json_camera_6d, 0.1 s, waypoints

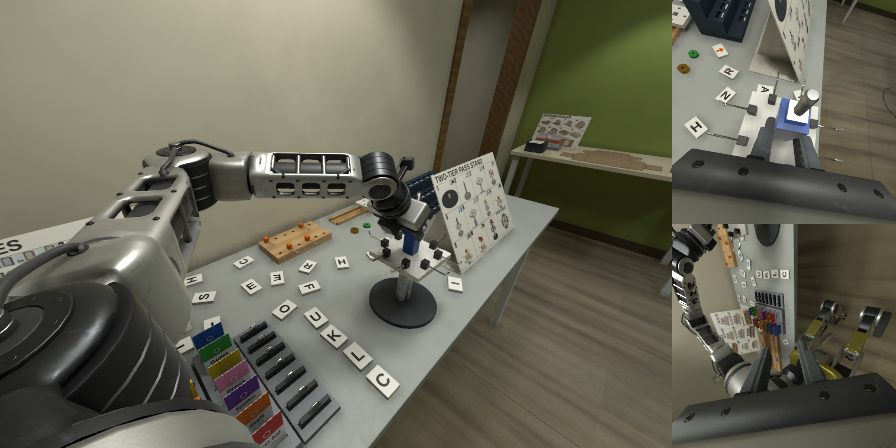R 268 121 74, -59 43 69, 59 81 0, 36. L 167 17 584, 49 45 75, 67 36 -65, 25. Base. Head 48 29. Camera 1273, 0 -87 -49
{"right": {"position": [0.268, 0.121, 0.074], "rotation": [0.554, -0.407, 0.726, 0.590, 0.807, 0.002], "gripper": 0.036}, "left": {"position": [0.167, 0.017, 0.584], "rotation": [0.560, -0.819, 0.128, 0.672, 0.358, -0.649], "gripper": 0.025}, "base": [0.000, 0.000, 0.000], "head": [0.839, 0.507]}

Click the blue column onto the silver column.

{"right": {"position": [0.268, 0.121, 0.074], "rotation": [0.554, -0.407, 0.726, 0.584, 0.812, 0.009], "gripper": 0.036}, "left": {"position": [0.167, 0.022, 0.587], "rotation": [0.564, -0.815, 0.131, 0.676, 0.365, -0.640], "gripper": 0.015}, "base": [0.000, 0.000, 0.000], "head": [0.839, 0.507]}
